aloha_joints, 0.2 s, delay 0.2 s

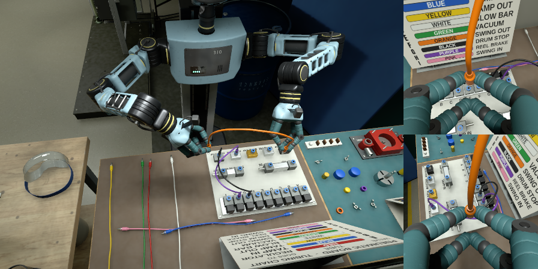R joints 86 41 -58 86 107 -80 61, 552 -88 1162, 19 68 -71, 97 -26 0, 5, tips 18 -11 130, 19 10 130, -19 4 131, -19 -5 131. L joints 119 50 -97 106 -99 69 -42, 580 161 1165, 67 -14 -73, -21 -98 0, 5, tips 18 9 130, 19 -12 131, -19 -5 130, -19 5 130. Torso joints 684. Base. Camera 931 -168 1786, -56 11 -82, 15 99 3
[2.083, 0.868, -1.698, 1.849, -1.723, 1.202, -0.737, 0.04, 0.018, 0.009, 0.130, 0.019, -0.012, 0.131, -0.019, -0.005, 0.130, -0.019, 0.005, 0.130, 1.507, 0.722, -1.015, 1.498, 1.872, -1.389, 1.068, 0.04, 0.018, -0.011, 0.130, 0.019, 0.010, 0.130, -0.019, 0.004, 0.131, -0.019, -0.005, 0.131, 0.684, 0.000, 0.000, 0.000]

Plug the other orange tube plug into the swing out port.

[2.082, 0.869, -1.698, 1.849, -1.723, 1.202, -0.737, 0.00, 0.018, -0.012, 0.119, 0.020, 0.024, 0.105, -0.019, 0.028, 0.106, -0.019, -0.027, 0.106, 1.507, 0.721, -1.015, 1.498, 1.872, -1.389, 1.068, 0.00, 0.019, 0.009, 0.120, 0.019, -0.023, 0.107, -0.019, -0.030, 0.104, -0.019, 0.029, 0.105, 0.684, 0.000, 0.000, 0.000]
